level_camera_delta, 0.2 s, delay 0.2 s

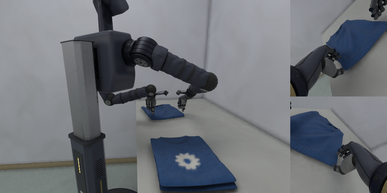R 281 374 1144, -4 99 13, -24 -13 96, 37, tips 15 21 124, 21 73 125, 4 72 126, -13 72 122, -28 75 109. L 54 372 1091, 0 100 9, -4 9 -100, 36, tips 15 -21 124, 21 -72 125, 4 -73 126, -12 -73 121, -27 -75 109. Base. Camera 447, 0 23 97, 100 2 0

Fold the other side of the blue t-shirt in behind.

R505502505501501500500t500500500i500501501m500500500r500501500l500500500 L503502497500500500501t500500501i500501500m500500500r500500500l500500500
